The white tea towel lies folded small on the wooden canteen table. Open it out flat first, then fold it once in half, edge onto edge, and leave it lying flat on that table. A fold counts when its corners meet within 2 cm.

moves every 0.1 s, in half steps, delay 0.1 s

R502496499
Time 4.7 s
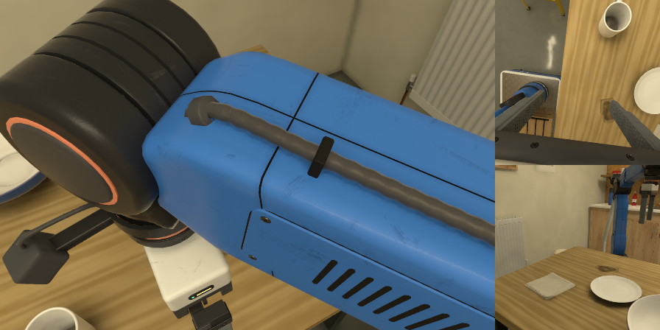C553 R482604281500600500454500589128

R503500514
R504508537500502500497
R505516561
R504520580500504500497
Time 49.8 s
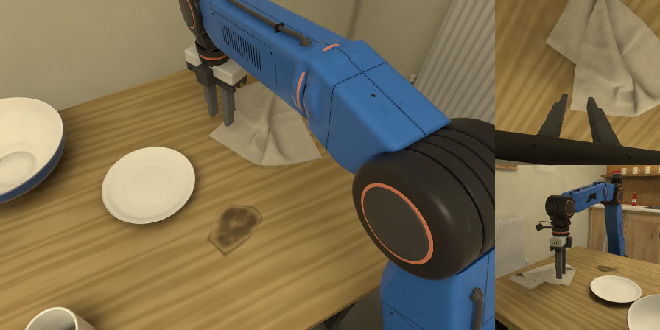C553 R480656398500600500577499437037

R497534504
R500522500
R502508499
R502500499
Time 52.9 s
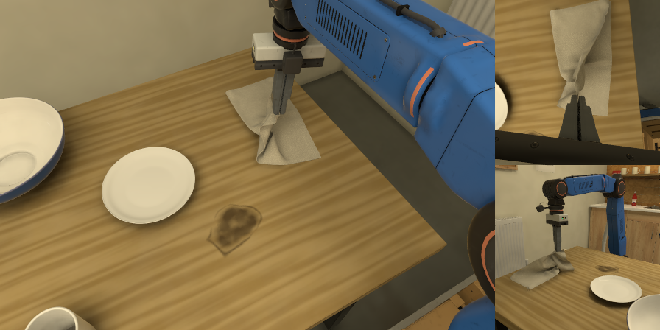C553 R515639387492600498598508516002

R560536482495476521500
R557546483494484523500
R549544485495494521500
R537536489496498514500
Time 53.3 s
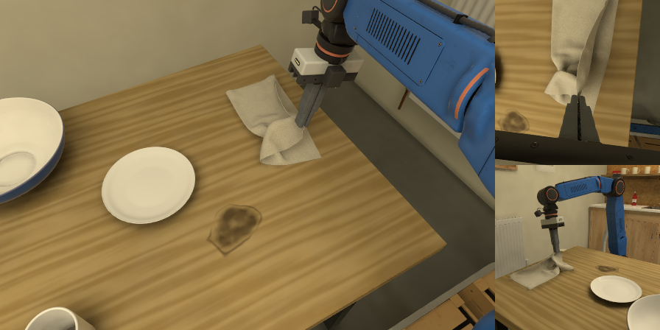C553 R528647383477597492591524533002

R520520494497500506500
hold
hold
hold
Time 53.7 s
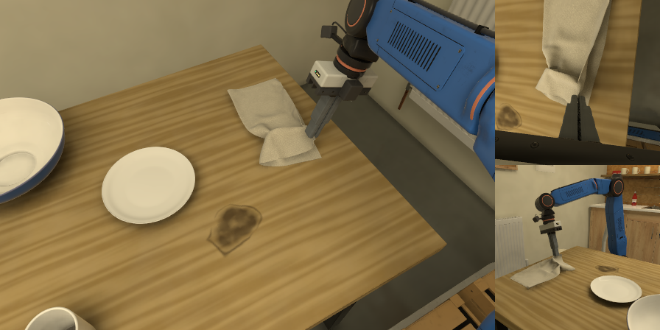C553 R532652382471595489589531533002

hold
R502496499501500502500
R504506500499502503500
R504524500499508503500
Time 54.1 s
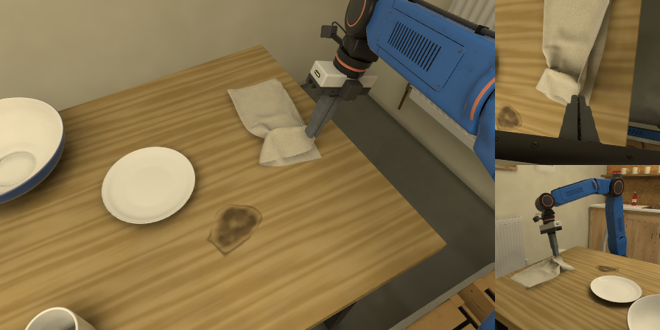C553 R532652382471595490589531532002

R504536500498512505500
R504536500500512504500
R505526502502510499516
R505510502504504486500
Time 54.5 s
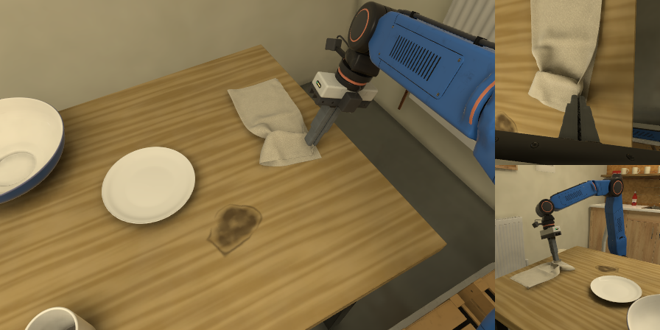C553 R533660382468594491591534525002

R504498500503500485500
R502496499502500492500
hold
hold
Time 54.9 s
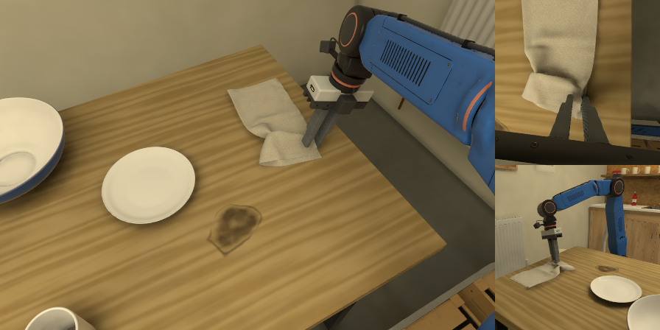C553 R533661382475597493593526525018

R502496499
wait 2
R508500498503500485500
R515502494507500471500
R519500492509500466500
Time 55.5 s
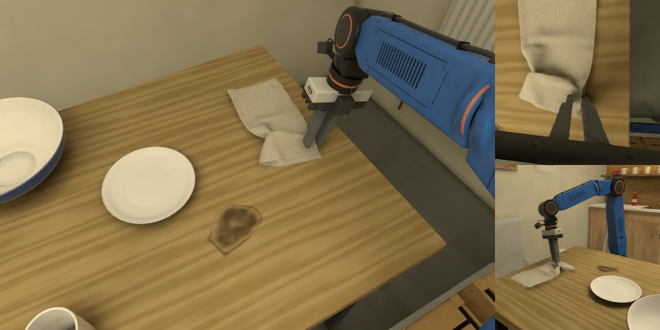C553 R534661382482598495595519525018

R523500492508500468500
R522498495506500481500
R519494497502500492505
R512478498
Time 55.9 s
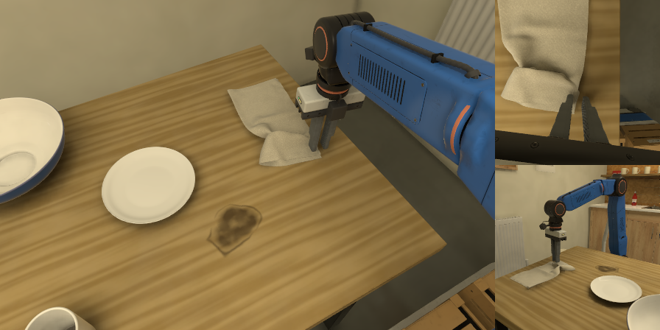C553 R538662381500600500597500526018

R501462497500500500513
R485444497
R466436495500500500504
R439442496
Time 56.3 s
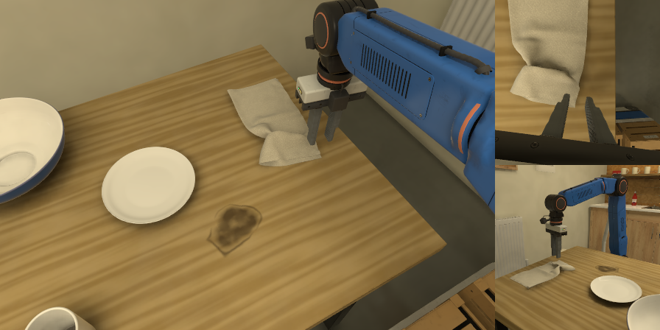C553 R537653380500600500597500526035

R416458495498500501503
R407468495
R410472493
R426474494501500502500
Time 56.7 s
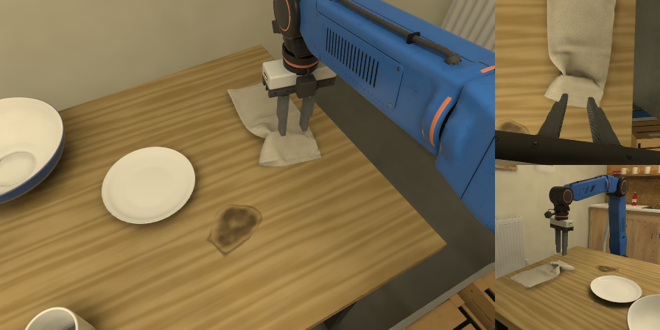C553 R519645379501600500597499526038

R445480495
R471488497
R491494500499500503503
R502496499
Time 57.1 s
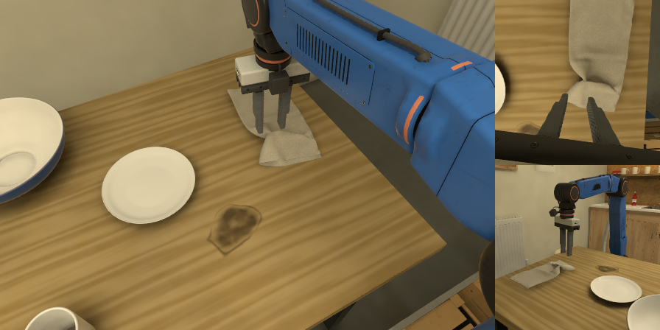C553 R509642379501600500597499525038

hold
hold
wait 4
R504496500
hold
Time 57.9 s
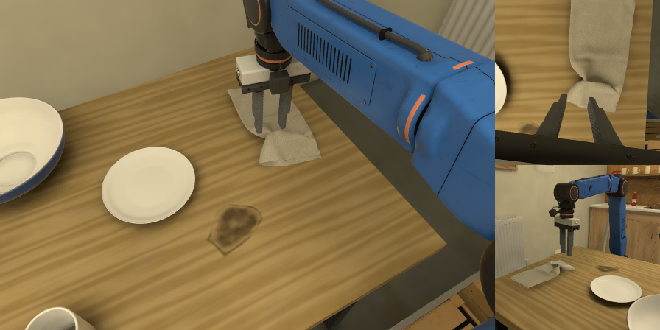C553 R509642378500600500597500525041

R503496501
hold
hold
R499514489500500500460
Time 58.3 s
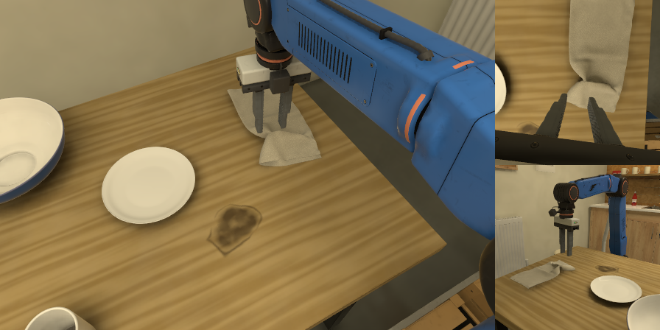C553 R509642379500600500597500525041

R494532480
R489548474
R489560470
R491562475
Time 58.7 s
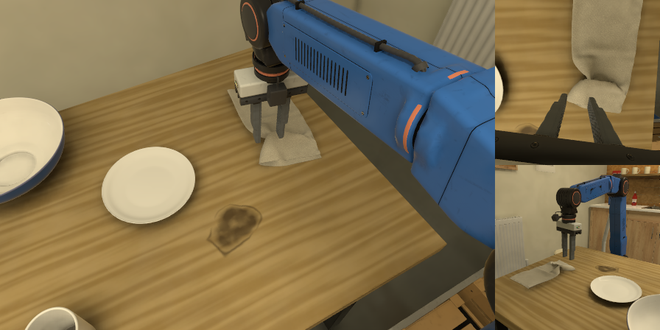C553 R507649375500600500597500525030

R494556485
R499542494
R501528497
R503512496500496500500
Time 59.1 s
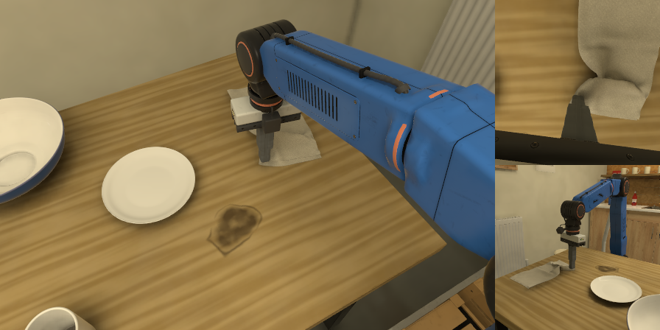C553 R506661372500600500597500525000

R502502492500492500500
R502504483500484500500
R505504475500476500500
R505504470500472500500
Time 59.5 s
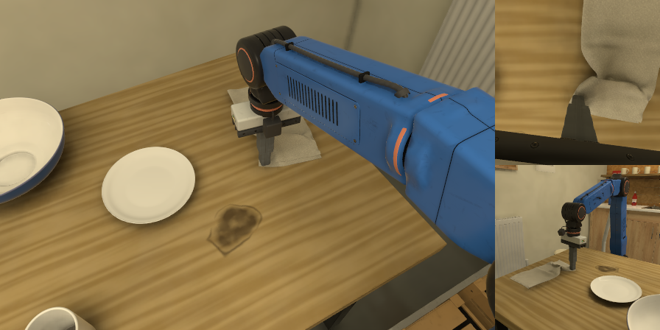C553 R506662370500600500595500531000

R504504469500472500500
R506504469498472501500
R507504474498474501500
R507504478500480500500
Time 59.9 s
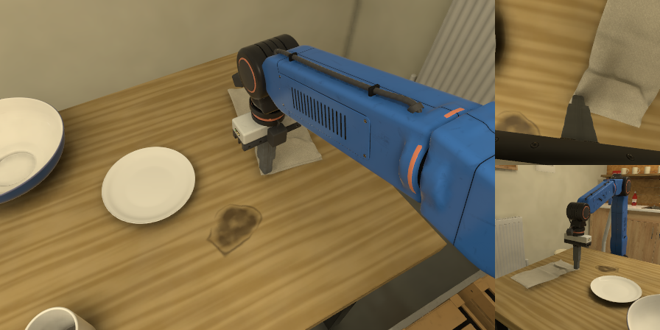C553 R506662365500600501587500550000

R506504481500484500500
hold
R503504494
hold
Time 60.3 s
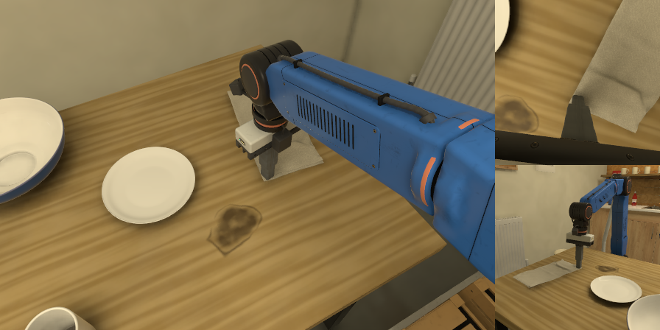C553 R507662361500600501580500560000

hold
R502488499
R502470499
R505448504
R509430513500500500539
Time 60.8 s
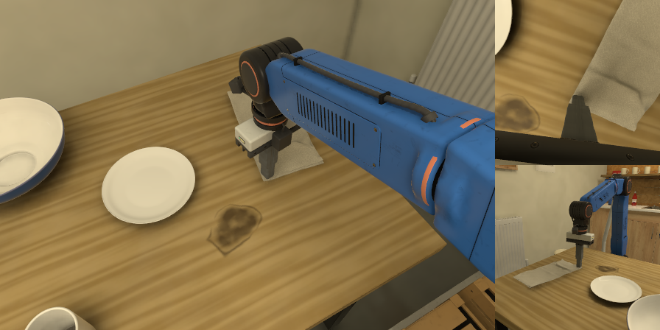C553 R507660361500600500580500560000

R515426533
R523428551500500500540
R526434566500500500540
R528436569500500500540
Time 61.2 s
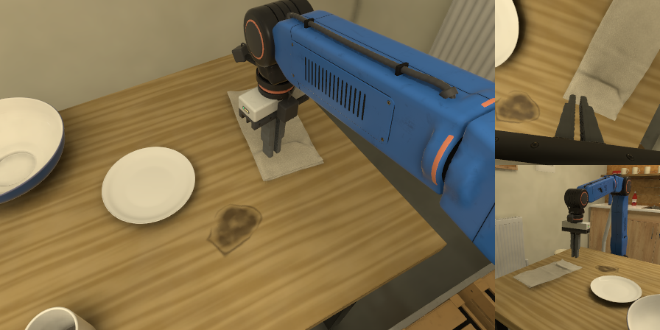C553 R510646368500600501580500560024

R528436569499500498540
R529436568500500500540
R528438565500500500535
R526442561500500500523
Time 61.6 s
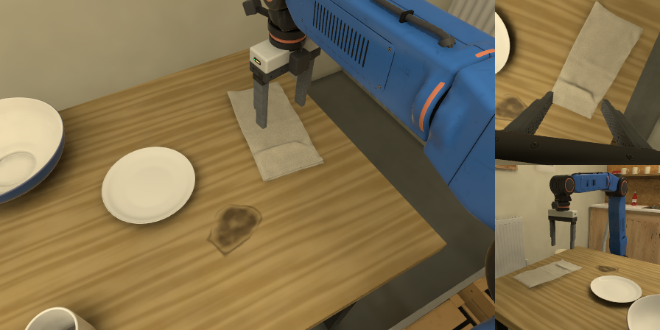C553 R515633383500600500580500560105

R520452551
R516464539
R510478519
hold
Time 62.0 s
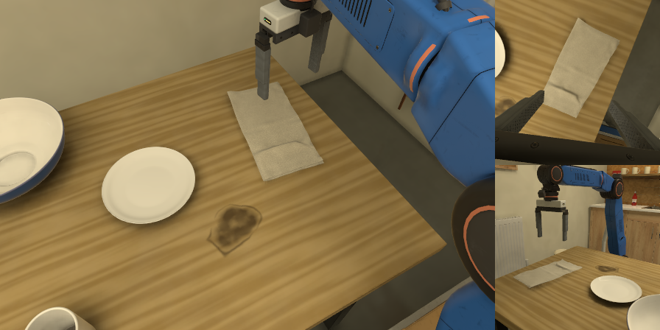C553 R519623394499600500580501560128

hold
R503498501
hold
hold
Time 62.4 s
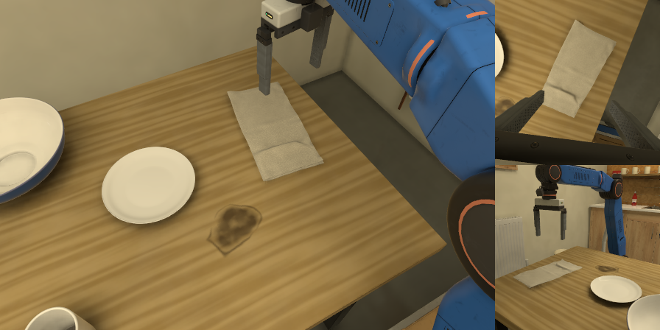C553 R519622395500600500580500560128

hold
hold
hold
hold
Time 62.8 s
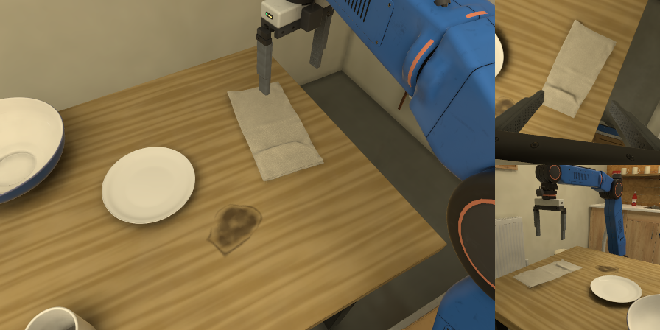C553 R519622395500600500580500560128

hold
hold
hold
hold
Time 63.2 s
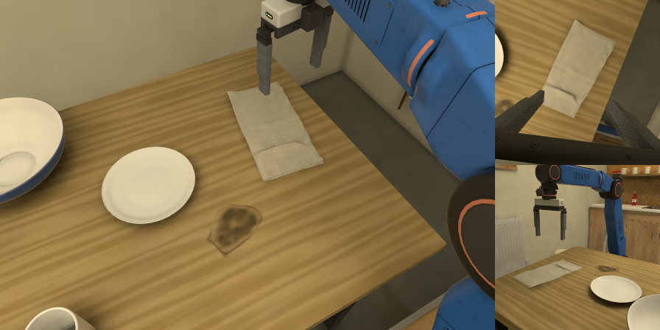C553 R519622395500600500580500560128

done
